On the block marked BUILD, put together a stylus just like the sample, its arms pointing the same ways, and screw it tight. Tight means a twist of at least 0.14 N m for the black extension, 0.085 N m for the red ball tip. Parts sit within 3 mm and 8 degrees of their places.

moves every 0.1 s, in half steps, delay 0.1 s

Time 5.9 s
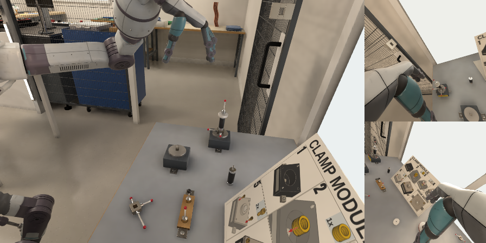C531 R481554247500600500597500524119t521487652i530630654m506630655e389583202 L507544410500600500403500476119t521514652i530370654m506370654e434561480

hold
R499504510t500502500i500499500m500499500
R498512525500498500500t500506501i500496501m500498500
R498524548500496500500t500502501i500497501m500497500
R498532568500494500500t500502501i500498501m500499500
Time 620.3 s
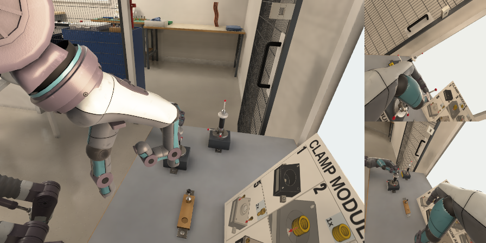C531 R488562306500600500583500555060t521503653i521613655m509554593e390553221 L499591388544499410411490456000t527448651i525435652m508444579e390629511

hold
L501514496t495485493
hold
hold
hold
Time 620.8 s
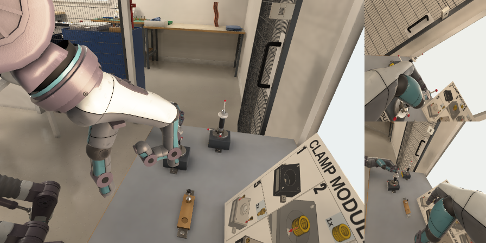C531 R488562306500600500583500555060t521503653i521613655m509554593e390553221 L499591388544499410411490456000t529445649i525434652m508444579e389629512

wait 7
L503512494t495488495i503515493m500501501
L503510494t494500499i501504498m500501506
L503508494t493514503i499491502m500501510e506492503
L503506494t492519504i497486503m500501511
Lt492520505i497484504
Lt493515503i498491502m500501504
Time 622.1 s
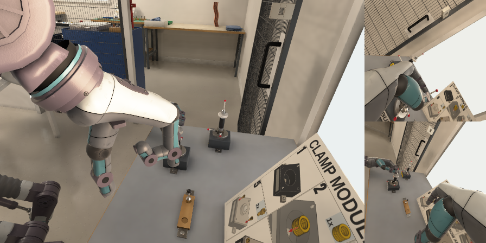C531 R488562306500600500583500555060t521503653i521613655m509554593e390553221 L499591388544499410411490456000t525455651i525427654m509445588e389628512

Lt498505501i500498500m500500502
Lt500499500
L499500501t502496499
hold
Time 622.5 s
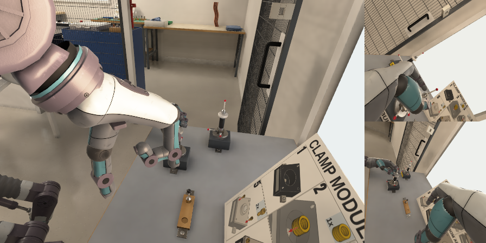C531 R488562306500600500583500555060t521503653i521613655m509554593e390553220 L499592387544500410411489457014t520467654i523420655m509446592e390628512

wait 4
L500500500500498500500
L500500500500496500500
L500502497500496500500
L500502497499496501500i500501500
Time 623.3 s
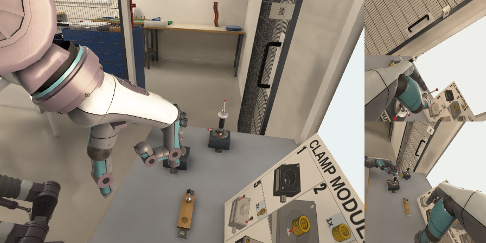C531 R488562306500600500583500555060t521503653i521613655m509554593e390553220 L499592388545500411411489455011t521464653i523420655m509446593e390629511

Lt500498499i500503499
L501500501500496500500t500500501i500501500
L501500501t500500501
hold
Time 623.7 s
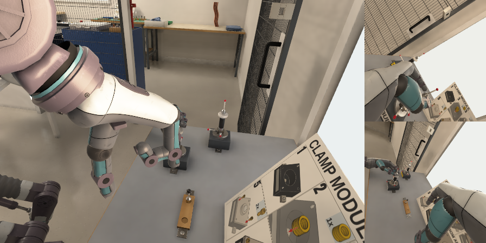C531 R488562306500600500583500555060t521503653i521613655m509554593e390553220 L499592387546500411412489454009t522463653i523421654m509446593e390630510

L499500499500498500500
hold
L499500499500496500500
L501500499500494500500
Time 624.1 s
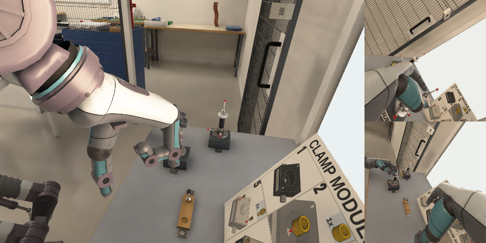C531 R488562306500600500583500555060t521503653i521613655m509554593e390553220 L499592387548500412413489452010t521463654i523421655m509446593e389631509

L500502497500492500500
L500500500500502500500
hold
hold
